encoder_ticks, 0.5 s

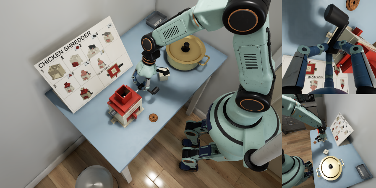R joints 12 15 118 26 39 -91, 425 -31 116, 12 23 -97, 51 82 26, 15, tips 0 -10 144, 16 9 146, -16 9 145. Torso joints 280. Base. Camera 318 470 961, 11 -47 -88, -98 -21 0
2190,2213,3389,2348,2490,1011,15,0,-10,144,16,9,146,-16,9,145,280,0,0,2048

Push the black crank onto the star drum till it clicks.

2188,2221,3391,2363,2481,999,0,0,4,135,-11,-2,128,10,-1,129,280,0,0,2048
